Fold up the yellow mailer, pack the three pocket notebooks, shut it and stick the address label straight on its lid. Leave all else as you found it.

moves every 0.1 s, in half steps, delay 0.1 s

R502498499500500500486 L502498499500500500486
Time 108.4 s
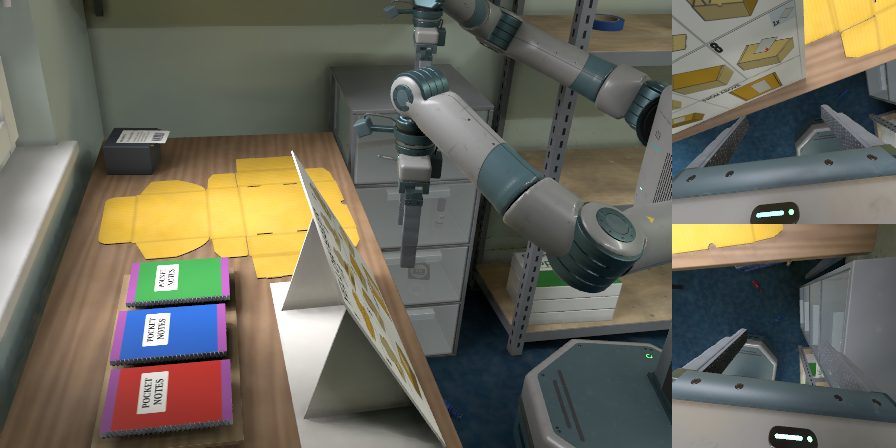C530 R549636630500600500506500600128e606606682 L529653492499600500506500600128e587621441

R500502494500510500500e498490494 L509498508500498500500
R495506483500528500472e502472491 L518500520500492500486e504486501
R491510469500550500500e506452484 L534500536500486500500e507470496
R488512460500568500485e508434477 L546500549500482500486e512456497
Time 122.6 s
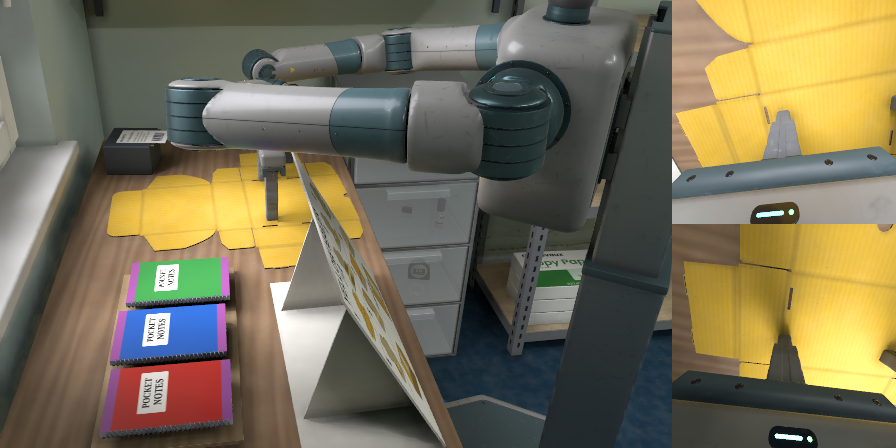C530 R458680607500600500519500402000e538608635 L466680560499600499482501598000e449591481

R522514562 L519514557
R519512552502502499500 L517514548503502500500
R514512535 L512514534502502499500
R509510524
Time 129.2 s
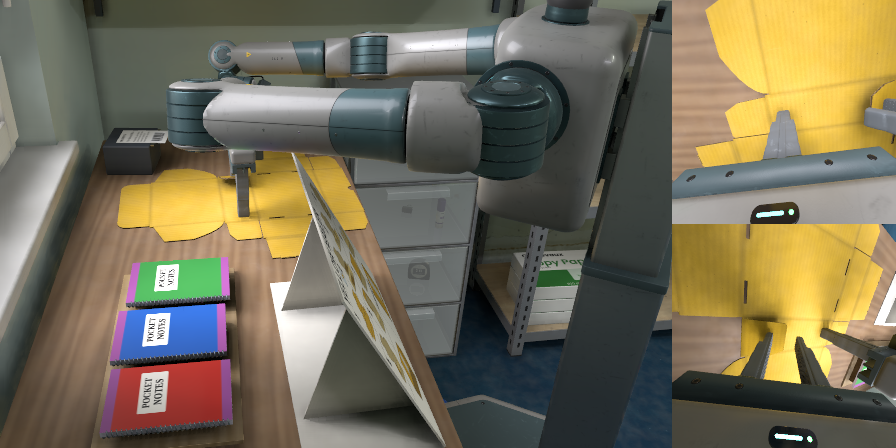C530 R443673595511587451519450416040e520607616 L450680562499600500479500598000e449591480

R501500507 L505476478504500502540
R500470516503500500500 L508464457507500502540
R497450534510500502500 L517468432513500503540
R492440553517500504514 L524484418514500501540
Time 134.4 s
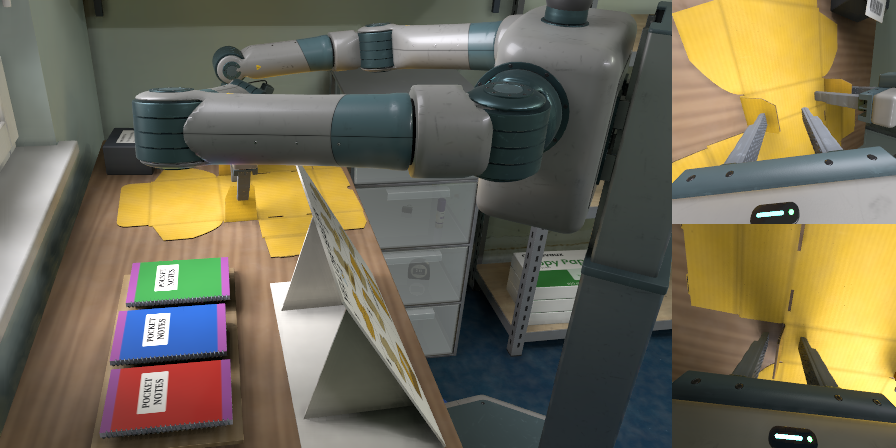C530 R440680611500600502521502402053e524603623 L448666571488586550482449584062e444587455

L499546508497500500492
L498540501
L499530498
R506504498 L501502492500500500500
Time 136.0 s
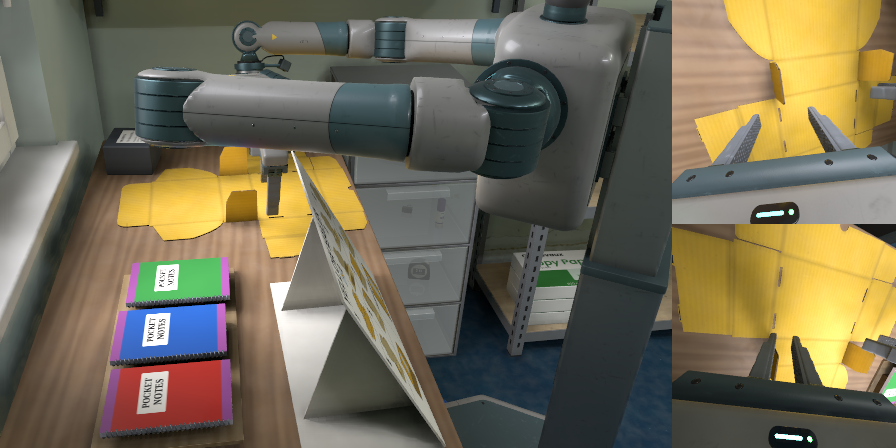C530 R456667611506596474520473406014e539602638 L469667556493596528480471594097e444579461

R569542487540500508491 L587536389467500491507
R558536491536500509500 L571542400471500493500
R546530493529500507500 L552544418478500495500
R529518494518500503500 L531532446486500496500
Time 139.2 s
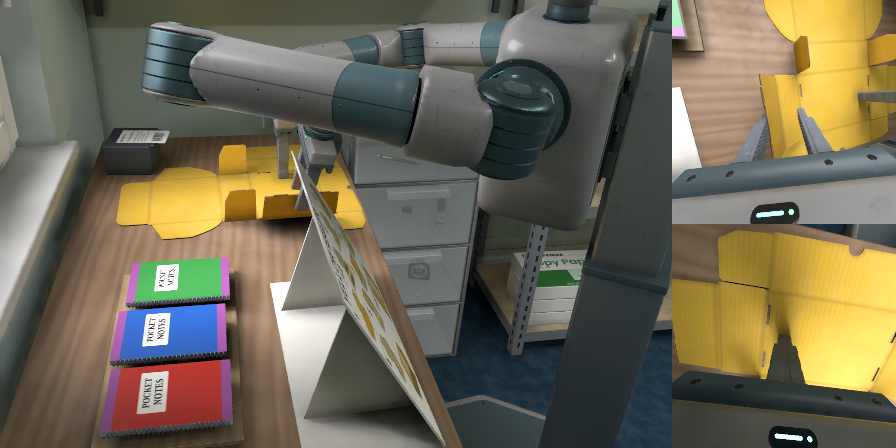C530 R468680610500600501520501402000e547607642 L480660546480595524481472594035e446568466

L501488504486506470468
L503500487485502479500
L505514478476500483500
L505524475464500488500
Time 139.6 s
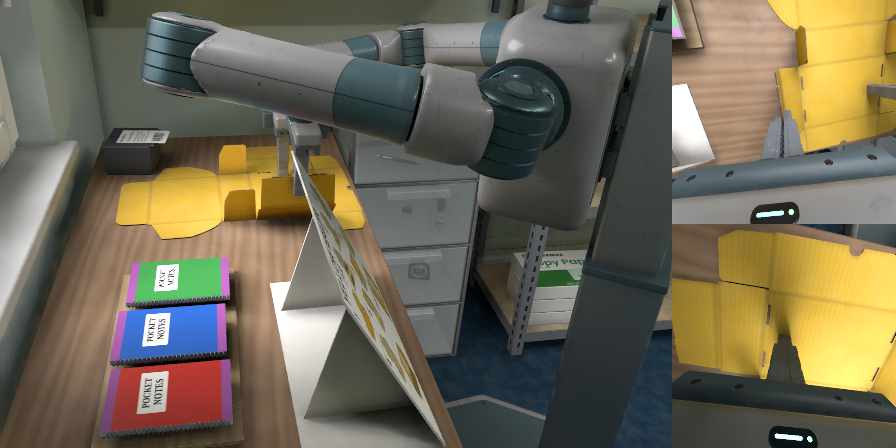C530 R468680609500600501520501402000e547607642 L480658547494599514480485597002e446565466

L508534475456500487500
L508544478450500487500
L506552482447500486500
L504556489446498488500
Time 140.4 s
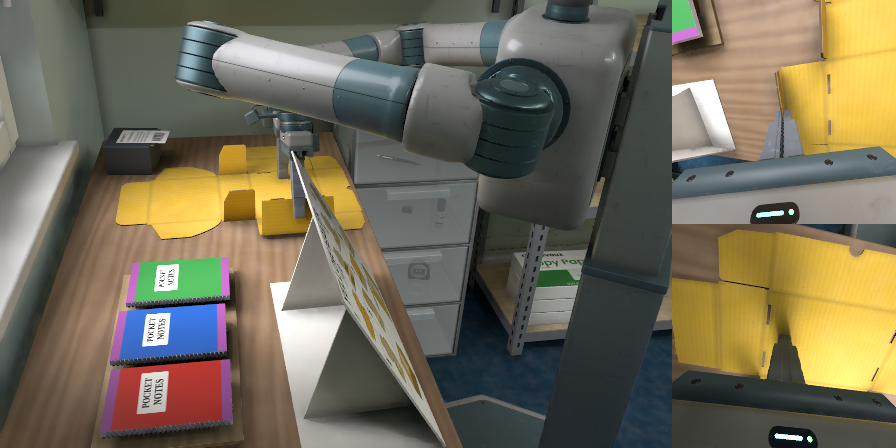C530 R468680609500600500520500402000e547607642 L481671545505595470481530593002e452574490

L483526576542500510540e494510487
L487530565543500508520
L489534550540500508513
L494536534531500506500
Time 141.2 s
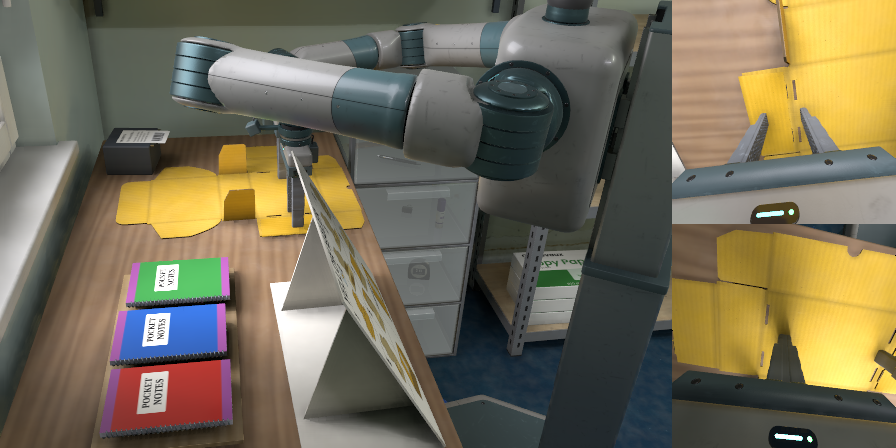C530 R468680609500600501520501402000e547607642 L478679558499600498480501598057e450578486

R486464584494500499540
R475466621492500499540
R469478639492500499540
R466494642490500498540
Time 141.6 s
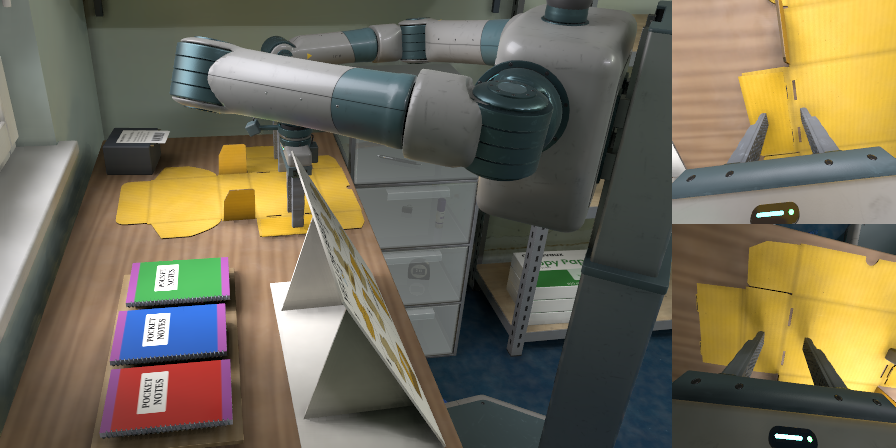C530 R466675622501600497520497402080e548604644 L478679558499600498480502598057e451578487

R467504633492500499532
R476506597
hold
hold
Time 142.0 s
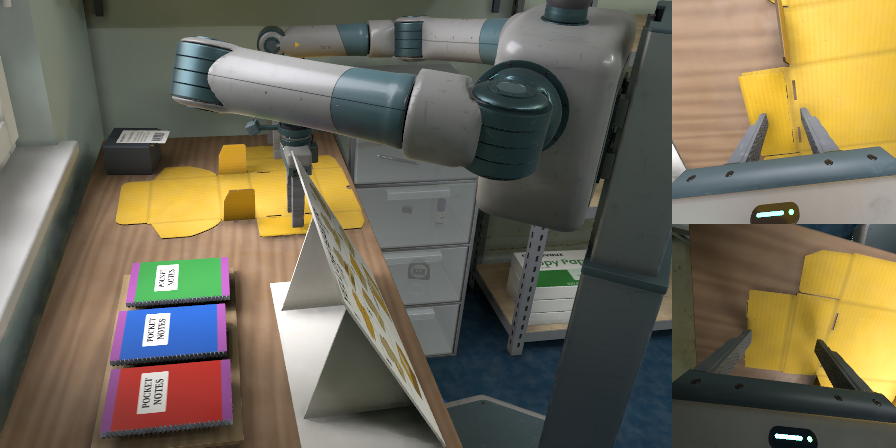C530 R462676641502600492520492402112e546603643 L478679559499600498480502598058e451578487

hold
hold
R500500500
R501500502
R499498508
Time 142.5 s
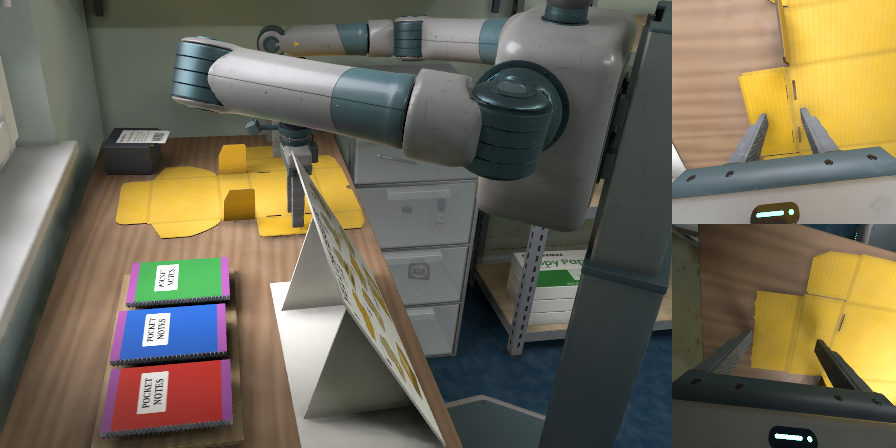C530 R461676643502600493520492402112e546602642 L478679559499600498480502598057e451578487

R500500516502502499500
R500514516
R501528507503502500500
R505530493
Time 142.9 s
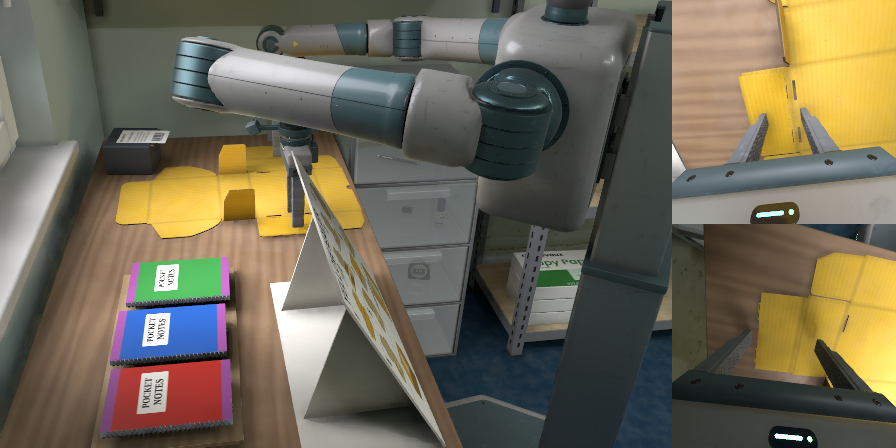C530 R461677645502600493519493402112e545602642 L478679559499600498480502598057e451578487

R508518481
R509506477
R510504474498500501500
R506500479495500509500
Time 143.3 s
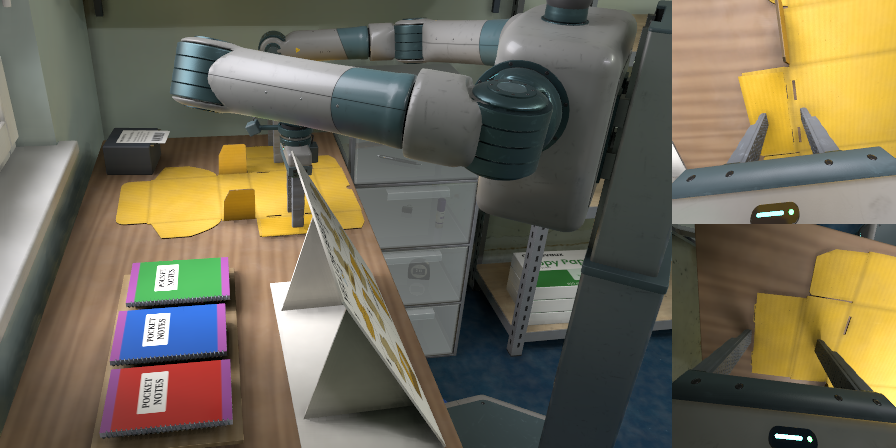C530 R462679643501600495519495402113e547604643 L478679559499600498480502598057e451578487

R504496486492502522500
R504492489487502534500
R504486489482504541500
R504474489473504540500
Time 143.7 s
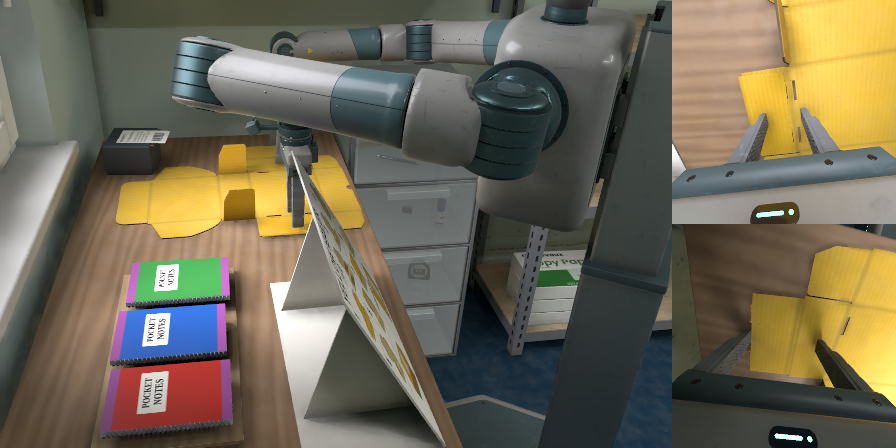C530 R462679643489599493519495402114e553605647 L478679559499600497480502598058e451578487

R503460487466506534500
R501444486457504523500
R502434483452504511500
R503434479449502501507
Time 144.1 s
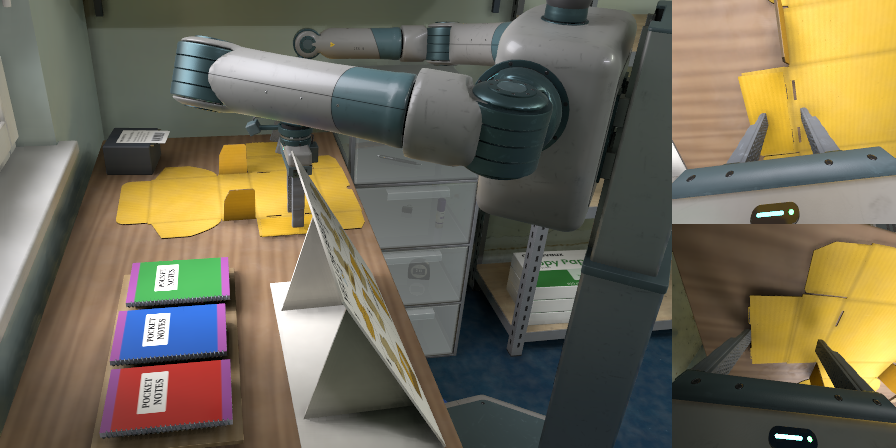C530 R463673643472593477519482403115e566608652 L478679559499600497481503598058e451578487

R504436473450500492500
R503442466466496481500
R504444463488490473490
R504452463514486470469
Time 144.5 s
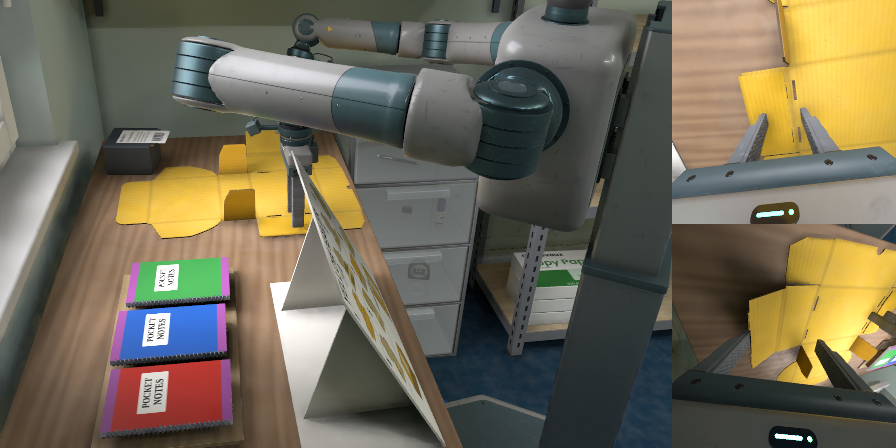C530 R463664640476587457517460410112e565607652 L478679559499600498481502598057e451578487

R505458462530486470460
R507468461541488471466
R506474466545490473460
R503484479538492477468
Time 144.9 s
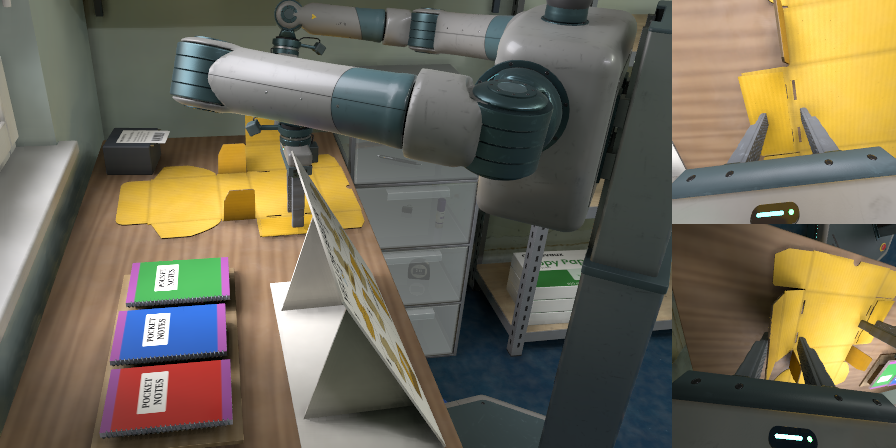C530 R464658634492595469518471406035e555600649 L478679559499600498480502598057e451578487

R500494497529494481476
R496506511525496490500
R495516519530498496500
R495526522538500502500 L502512499
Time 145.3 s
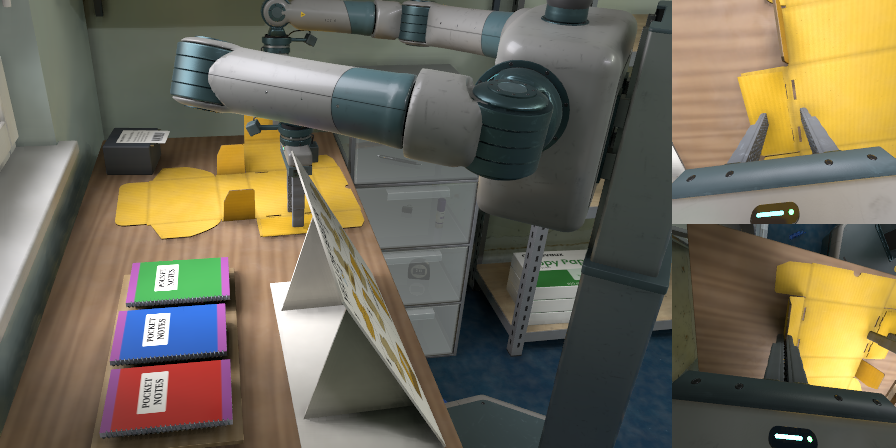C530 R464657634501599485519485403002e549595646 L478679559499600498480502598057e451578487

R497536521545502504500
R498544517549502506500
R499552511552502506500
R500554503553502508500
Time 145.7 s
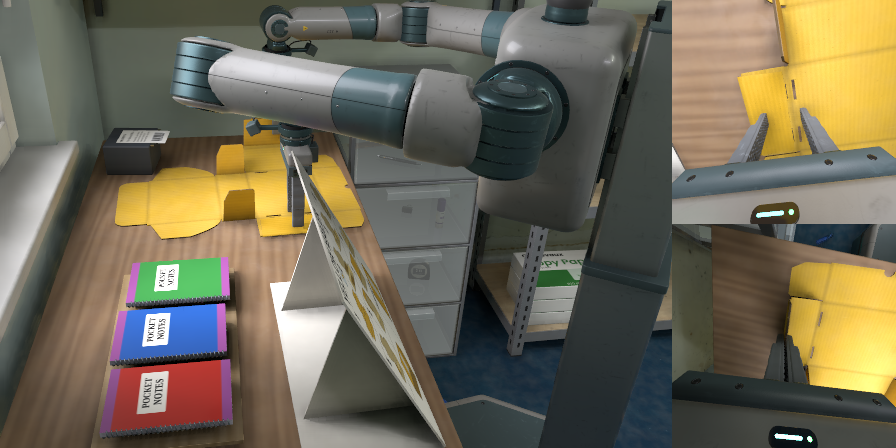C530 R463663637498600508520508402002e549595646 L478679559499600498480502598056e451578487

R502552493548502507500
R509542470523502502500
R512532446492502496532
R517530426467502491500
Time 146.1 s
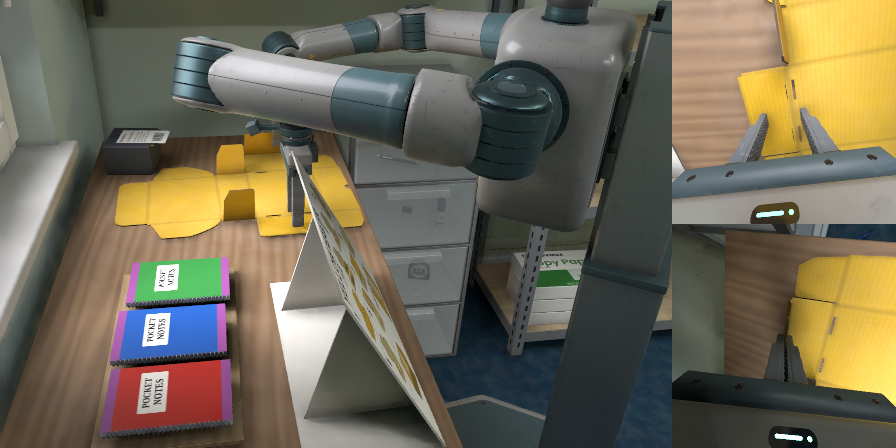C530 R463670636493595531518532407002e548597645 L478679559499600498480502598058e451578487

R517530411454500488540
R512530430454500488520
R510534443458500490513
R505534462469500494500
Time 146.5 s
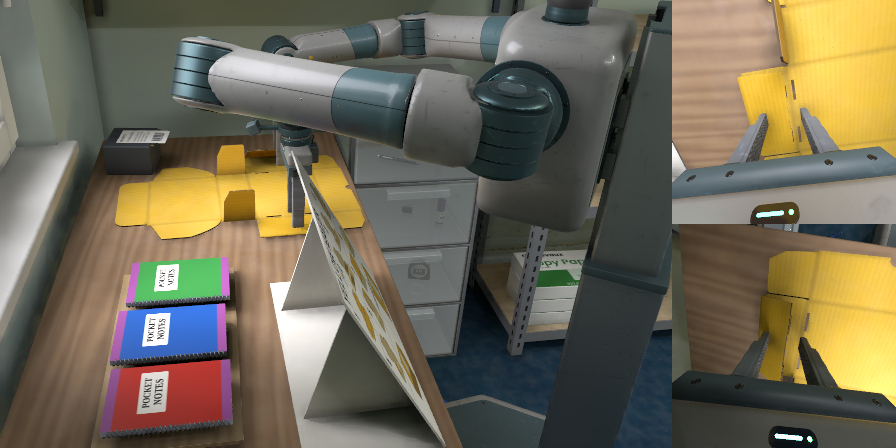C530 R466675625499599511519511403058e547601644 L478679558499600498480502598058e451578487

R505530478479500497503 L500506503506500501505
R503496495482500497500 L497482505514500501500
R502460506478500495515 L494456502522502505513
R499434521472500494500 L497434490531502506500
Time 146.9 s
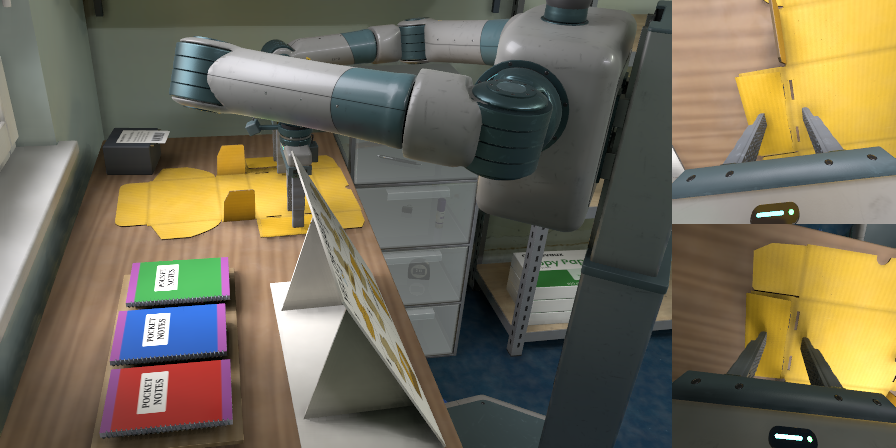C530 R466678622501600498520498402073e548604644 L478678560499600501481499598074e450578486

R495426535469500494524 L503428472532502507524
R493438545469500494500 L506440456531500506500
R491456546473500496500 L509458451528500506500
R494476534482500497500 L508474462e487490431
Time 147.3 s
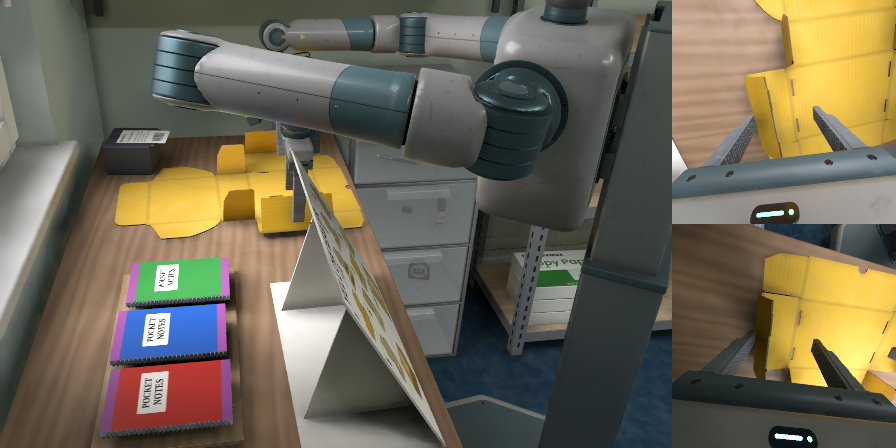C530 R465668627504598483519482403100e548601645 L478669556496598517482482597100e447573474

Le494494464
hold
hold
hold
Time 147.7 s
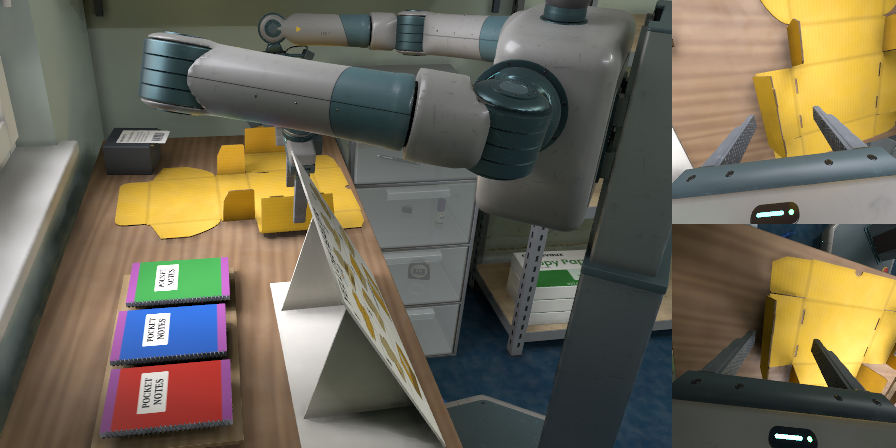C530 R464666631505597476519476405100e547600644 L479666552495597523482476595100e445571465

hold
hold
hold
R499498498
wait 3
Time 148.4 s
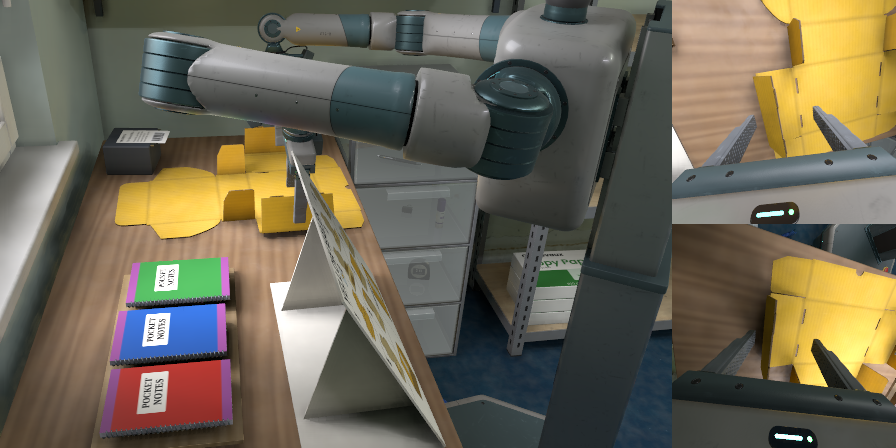C530 R464666631505597477519476405100e547599644 L479666552495597523482476595100e445571466

hold
R523500499 L525502505
R547502500500498500500 L551504512500498500500
R578502506 L583504519
R600500514 L606502524501498502503
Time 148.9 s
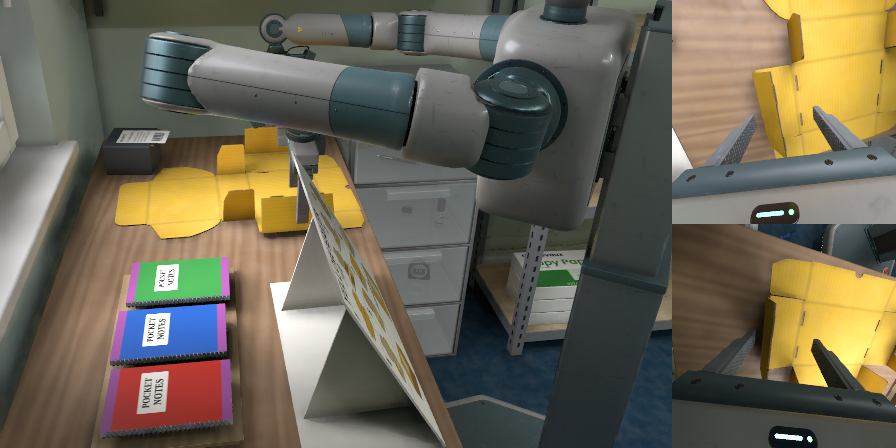C530 R466666631505597477519476405100e549600645 L481667553495597523482477595100e446572468

R615498520 L618500524e521512589
R616502521500500500508e605498548 L615502527498498501461e529508601
R594522511510498502500 L586514538488498505500
R567544497521500503509 L549526556476498509460
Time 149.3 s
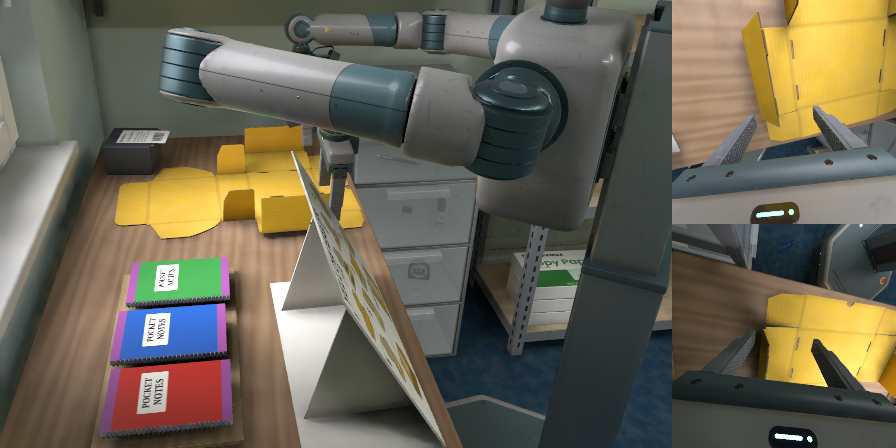C530 R482667634505597477520477405103e565600653 L498667557494597523481476595100e449573481

R538554487527500504500 L513540569469498513500
R517548483524500504500 L495544576466498515460
R507530486 L491538567467498514460
R502514490508500501500 L492530556473498512460
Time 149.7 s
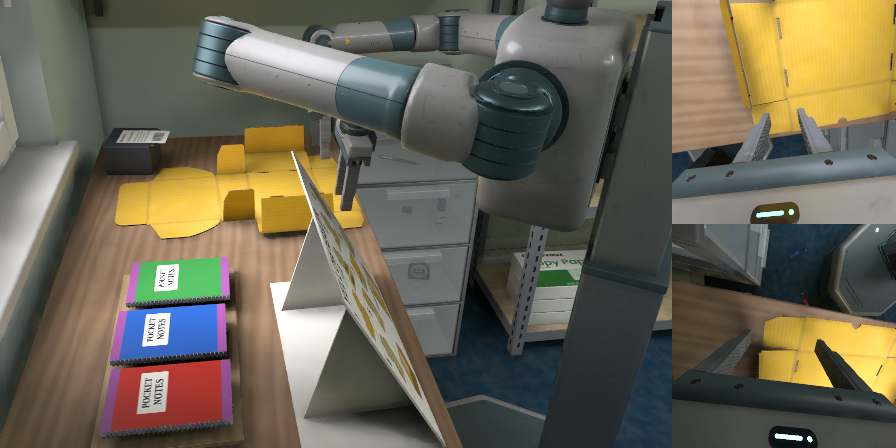C530 R491674633503599489520489403112e573602656 L503673566488599509480489597047e458574502

L495518535482498510480
hold
hold
hold
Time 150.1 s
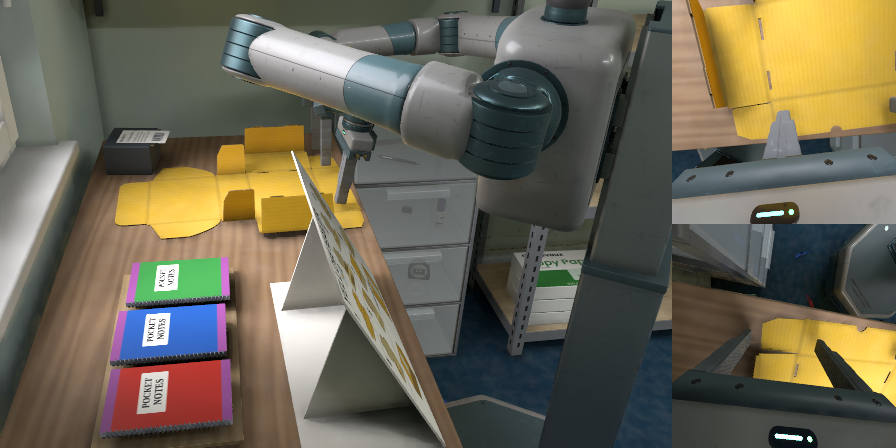C530 R491676632502600492520492402112e573602656 L502677574483598496480501598000e466576514

hold
hold
R502514496501500502500 L503516500
R504528489504500502500 L503530500
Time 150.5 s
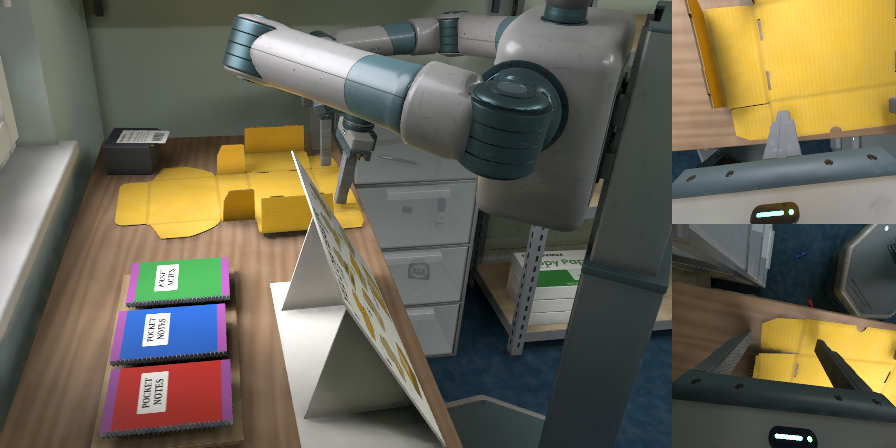C530 R491676632502600492520492402112e572602656 L502677574482598496480501598000e467576515

R505528478 L503536500502500499500
R506518469 L502528499
R505506468 L502526499
R503502469498500501500
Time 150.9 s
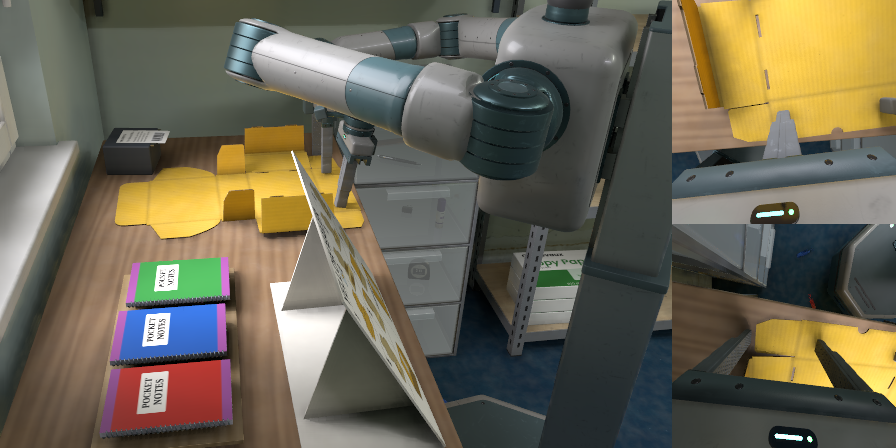C530 R492679629501600495520495402113e572604655 L502679574482598496480500598000e467579515

R502498477496500511500
R502494483491500523500
R503488485485500536500
R503484485479502541500
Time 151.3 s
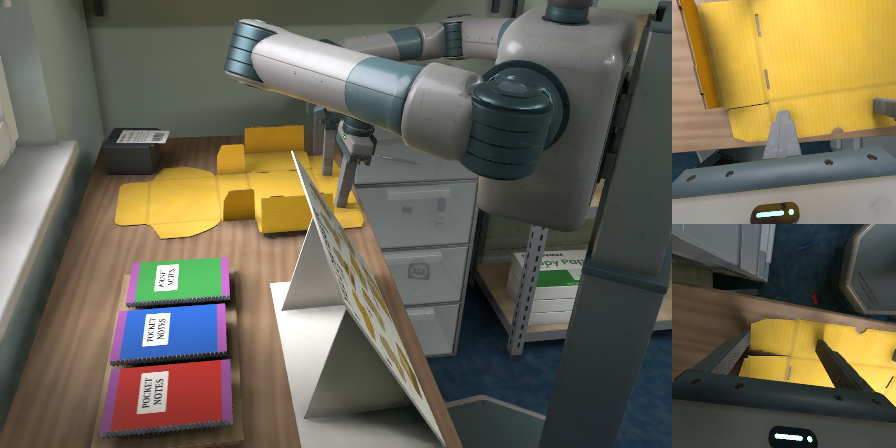C530 R492679628494600495520496402116e575605656 L502679574482598496480501598000e467579515

R503474485472504539506
R503462485466504534500
R503448482455504521500
R503438479450504508500
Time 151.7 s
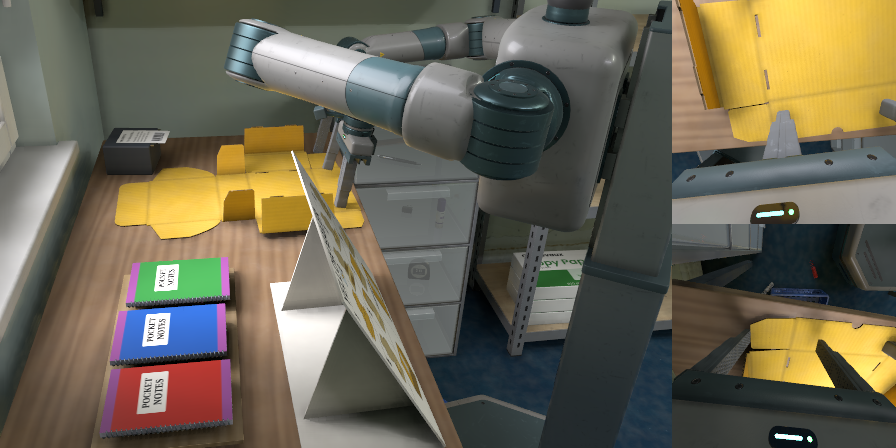C530 R492674628472594481520486403117e593605660 L502679574482598496480501598000e466579515

R504436473446502498500
R505436468446500490500
R506436457454496481500
R507438452466490474500
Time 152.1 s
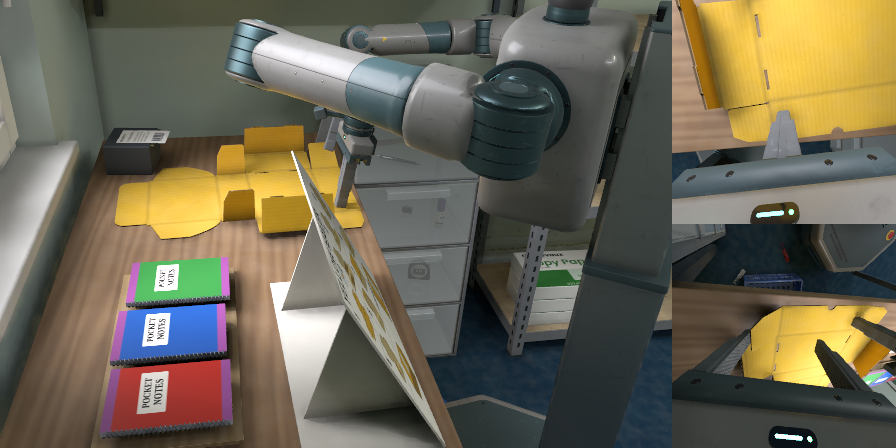C530 R492666624473587459519463409113e595604660 L502679574482598496480500598000e466579515

R510450446477486469514
R511468441486484470486
R511490441492488478500
R514510445497492487460
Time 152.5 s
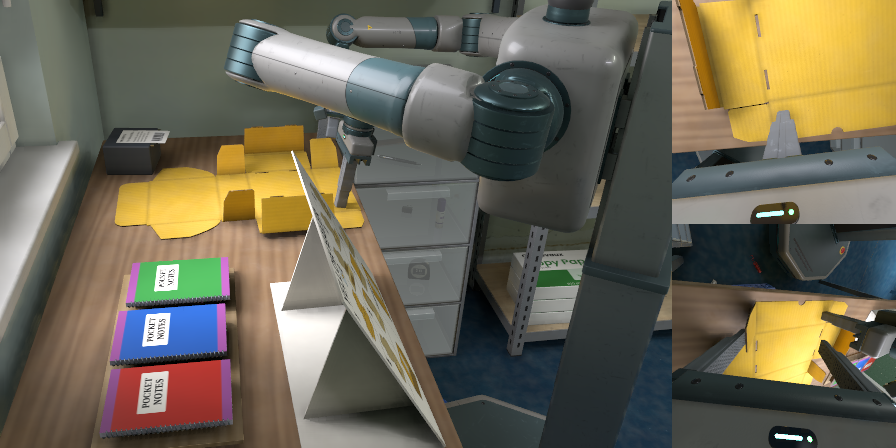C530 R494659616489584447518449416113e587604659 L502679574482598496480500598000e467579515

R512532454501496494481
R510552465503500497475
R507564474506500501500e499518496
R503564482506500501486
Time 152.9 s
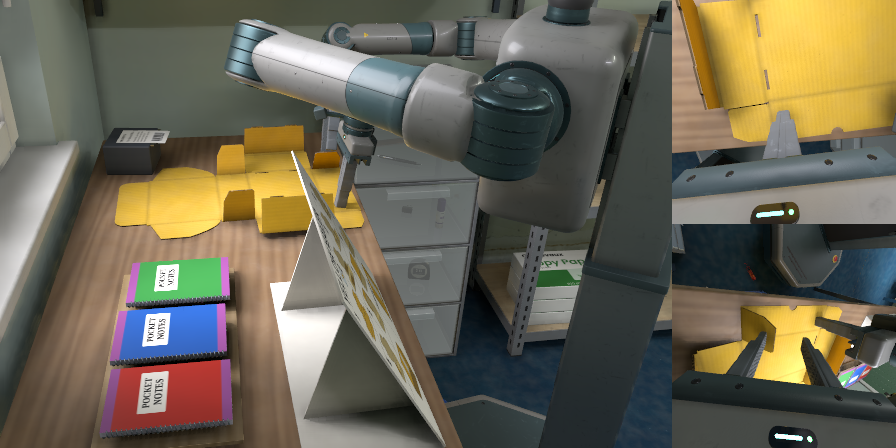C530 R495664610494584447518448416062e584606658 L502679574482598496480500598000e467579515

R503554487504500502500
R501544492503500500493 L502522499
R500538497 L502512499
R500528500 L502498496502500499540
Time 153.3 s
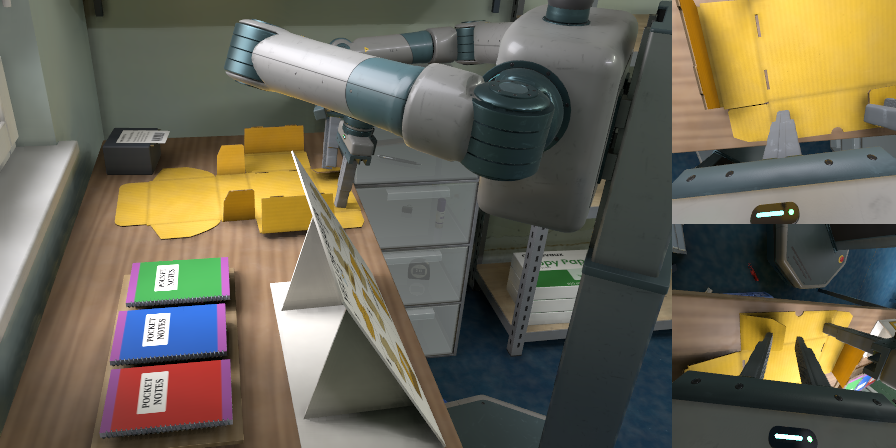C530 R496673607493585449518450415040e584608657 L502679574482598496480500598000e467579515

R499500506 L506482479506500495540
R499472514501500502500 L508472457511500488540
R494450534507500502500 L512472430516502479540
R489438553517500504514 L515484415520502473540
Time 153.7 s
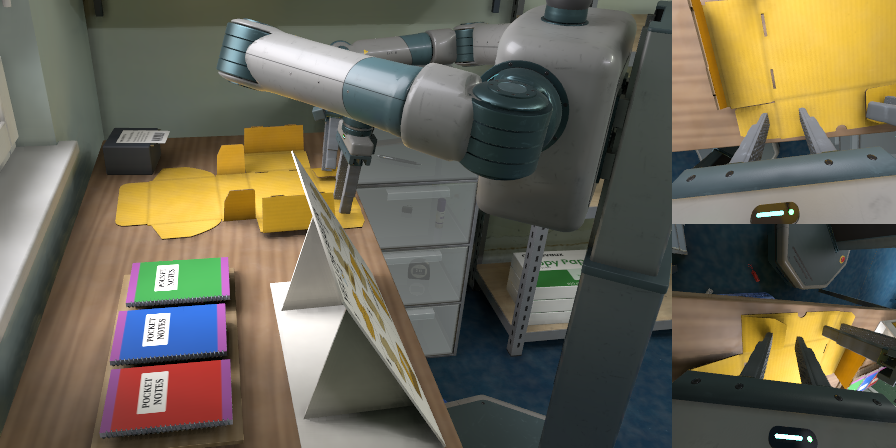C530 R495672610493586449518451415040e584608658 L503677570487599500480497598080e462577508

R484450572525500505500 L515496430517502476532
R484474581534500506500 L511500457
R486510568546500509500
R491538546556500511500 L503500495
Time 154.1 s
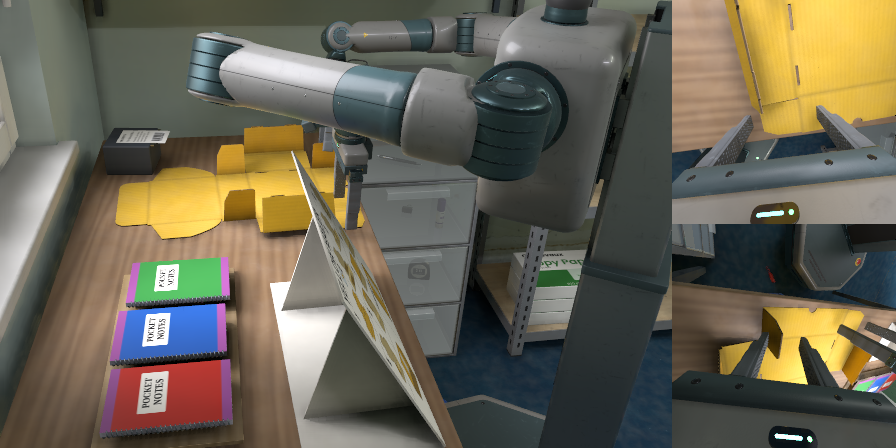C530 R493666620491591461519463409054e584603659 L505676561497600508480492598112e455579496

R497554521564500515500
R498556504564500515500
R499540496546500512500
R499522496526500507500
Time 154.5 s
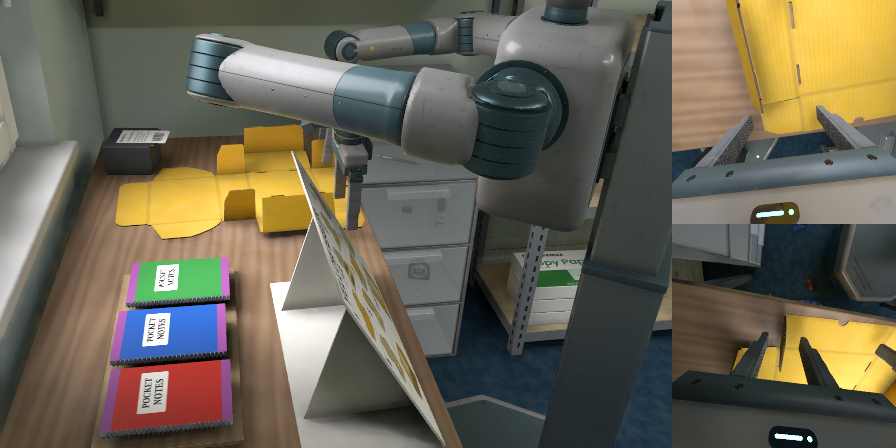C530 R493674624485599492520495402054e583602659 L505676561498600507480492598112e454579495

R499506498511500504500
hold
hold
hold
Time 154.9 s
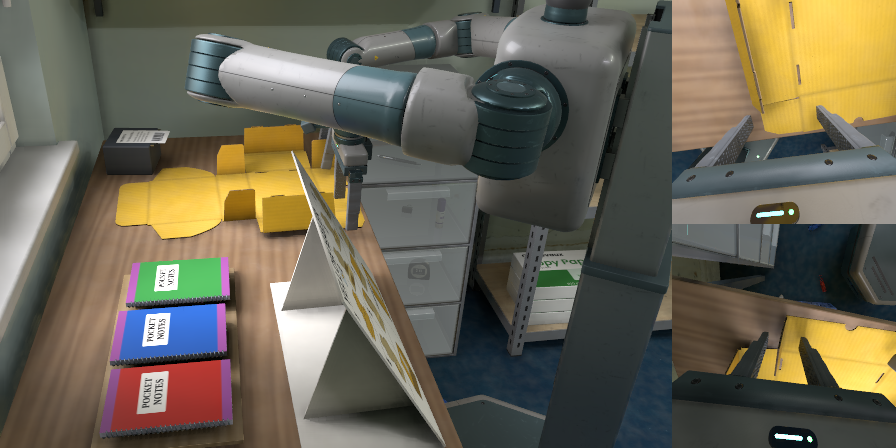C530 R492676624483598499520503402054e582603658 L505676561498600507480492598112e454579495

hold
hold
L500500497
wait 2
R502518499 L503516503500498500500e503510510
R500534500 L505530509498498501500e509520521
R500540500500498500500 L502528519e512522527
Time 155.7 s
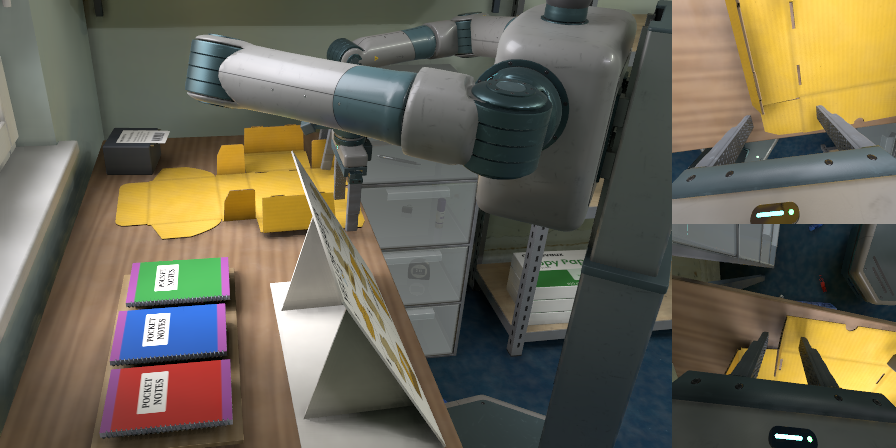C530 R492677624483599499521503402054e582603658 L505678561498600507480492598112e454580495

R500534500 L500518526e512516524
L497508531500498500500e509510521
L495506535e511506520
L494502528502496512500e515496531
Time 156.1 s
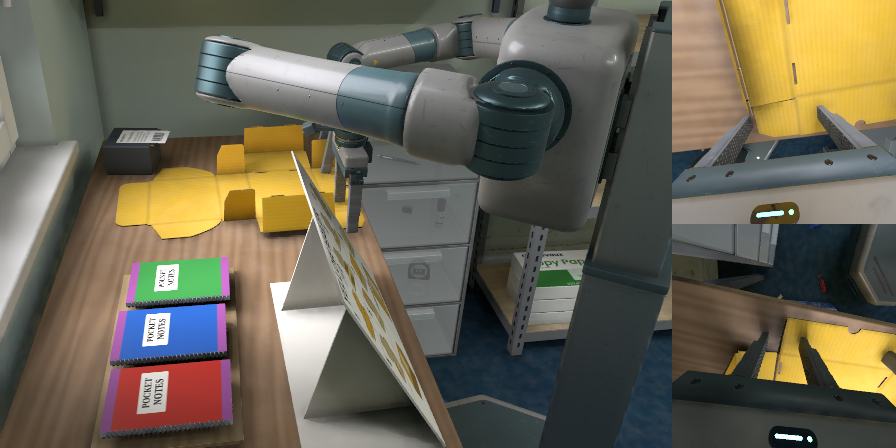C530 R492679624483598498521502402054e582605658 L505680564498600504480495598113e456581499

L497498518501496523500e528480547
L499492511502496537500e541470565
L499486511504496546506
L497476513511496548500
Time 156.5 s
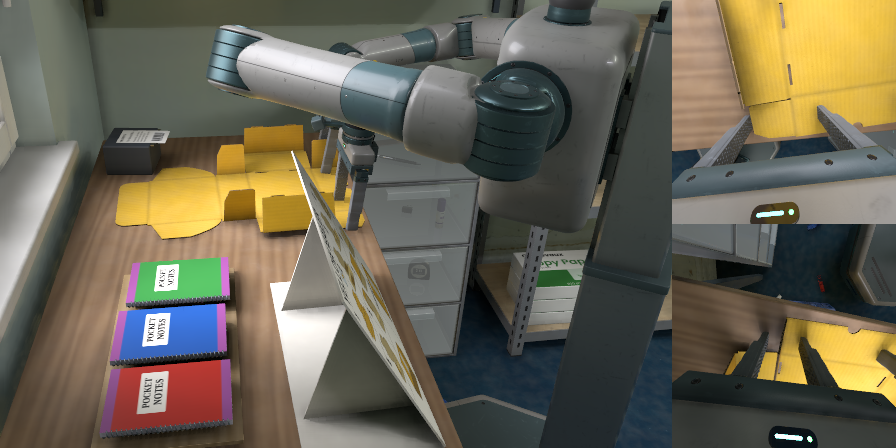C530 R492679624483599497522501402054e582605658 L505679565486599501479496598115e460579506

L497464513520496546500
L497446513532496539500
L497434515543496530500
L495430519551496521500
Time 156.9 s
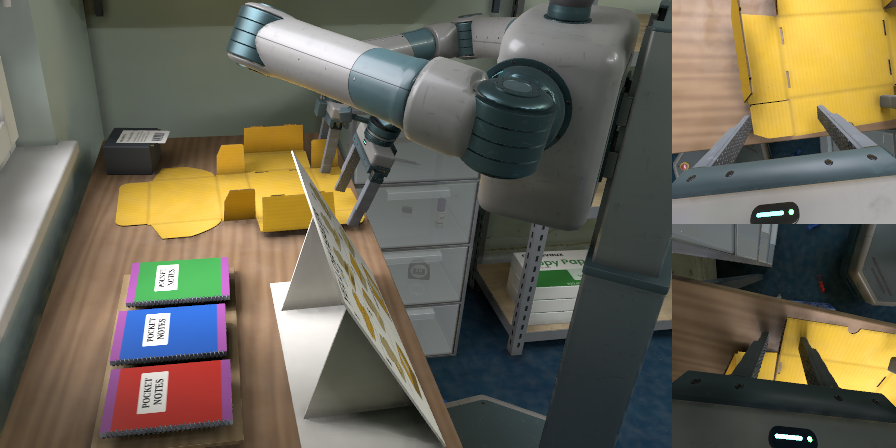C530 R492679624483598497522501402053e582605658 L505674566463593509480482596115e468573516

L494432528553498514500
L490434542550504501500
L488440546542510488514e459478435
R503524497 L487452550535514479500e451488421
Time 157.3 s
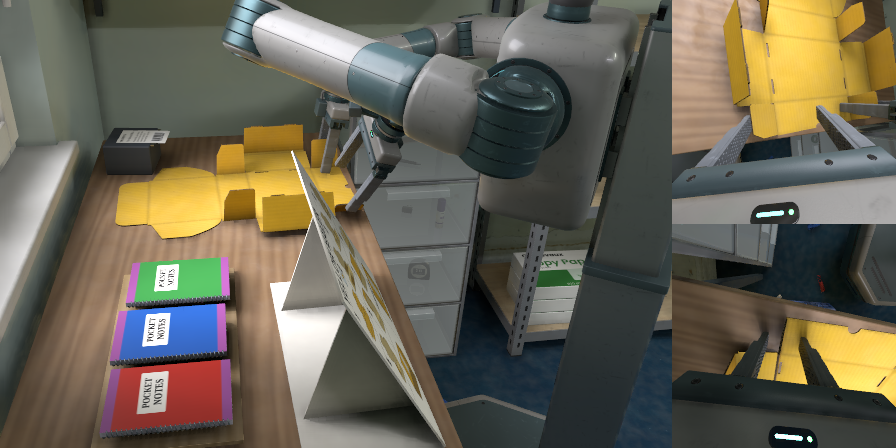C530 R492679624483598497522501402054e582605658 L504664571458585532481457588112e467568514

L485470551526516478473
L486490555517512483500
L486510555510508490460
L490532547503504495500
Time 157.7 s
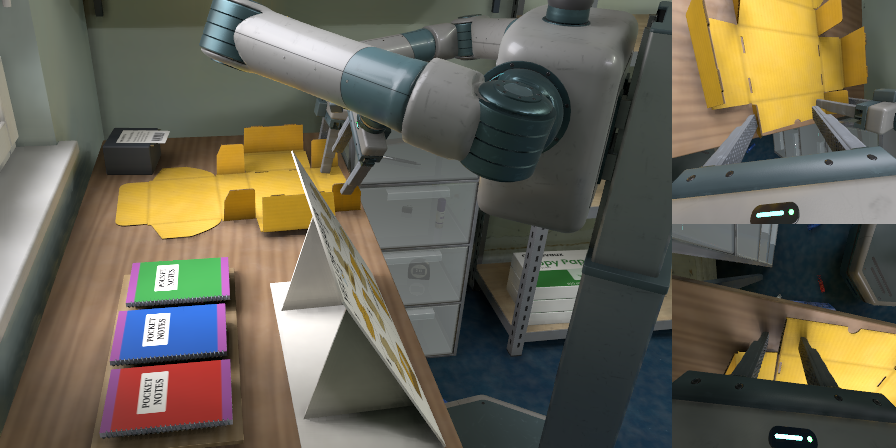C530 R492679624483599497522501402054e582605658 L502660579470584546482448583085e460567503

L492550535499502498482
L495560522496500498500
L496558517494500499487
L496552511
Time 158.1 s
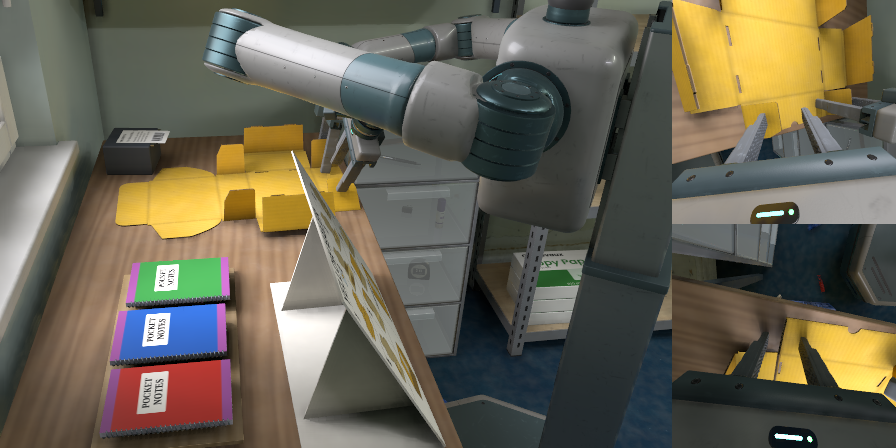C530 R492679624483598497522501402054e582605658 L501667584472584545482449584049e460573505

L498542507497500500492
L500538503e505526509
R503522497e499506498 L500528500e499518506
R503510497 L502500493e499500498
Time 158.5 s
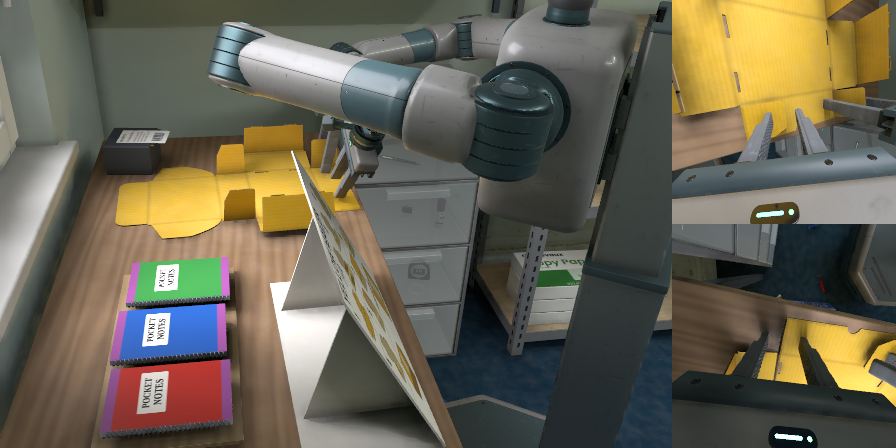C530 R492679624483598497522501402054e582605658 L501674586472585544482450585040e461578507

R503498497 L502472483e494472489
R503488497 L506452464493500498500e496450485
R503480497 L511442444486500496514
R503478497 L519454425475500495500
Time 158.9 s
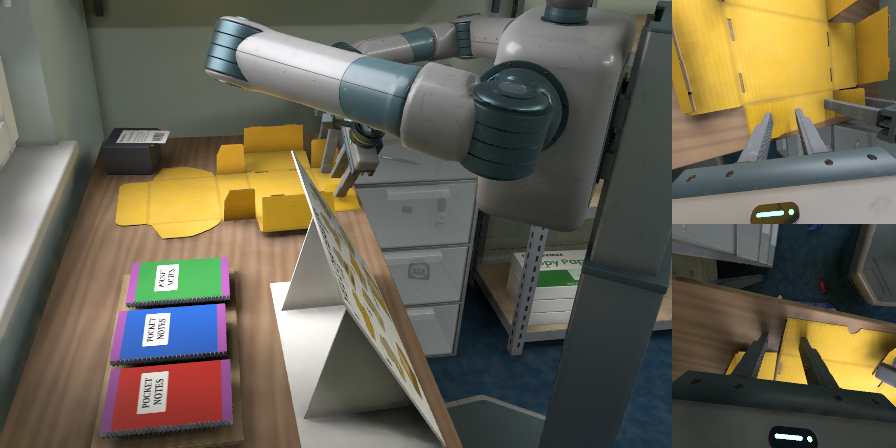C530 R492679624483599498521502402054e582604658 L501671583472586543481452585040e461576506

L521476415466500494500
L517512429454500491500
L510542453444500489500
L505560475436500485500
